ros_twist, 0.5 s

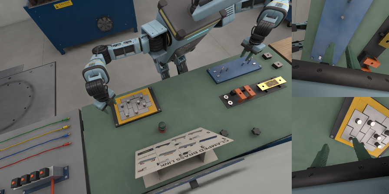R 251 -679 1029, 0 1 -100, -45 89 1, 60. L 393 225 1006, 0 0 -100, 100 0 0, 28. Base. Camera 712 -628 1754, -48 18 -86, 50 86 -10

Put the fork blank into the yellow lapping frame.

finished: true
